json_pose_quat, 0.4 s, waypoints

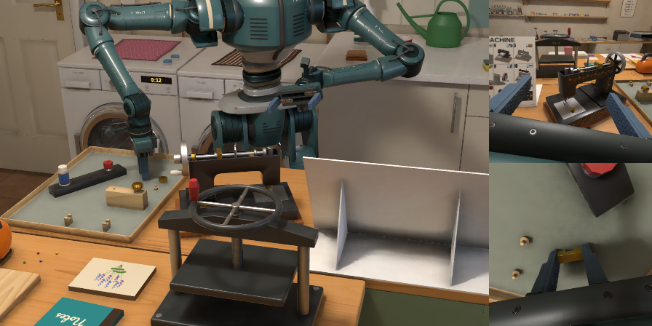R 237 -468 22, 0 0 -100, -100 0 0, 33. L 414 -74 229, 76 -64 -6, -64 -74 -21, 110. Base. Camera 2088 -742 888, -87 27 -42, 31 95 -3
{"right": {"position": [0.237, -0.468, 0.022], "rotation": [0.000, -0.708, 0.706, 0.001], "gripper": 0.033}, "left": {"position": [0.414, -0.074, 0.229], "rotation": [0.166, 0.653, -0.322, 0.665], "gripper": 0.110}, "base": [0.000, 0.000, 0.000]}

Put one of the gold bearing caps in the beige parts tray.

{"right": {"position": [0.237, -0.468, 0.018], "gripper": 0.000}, "left": {"rotation": [0.167, 0.654, -0.321, 0.665]}}
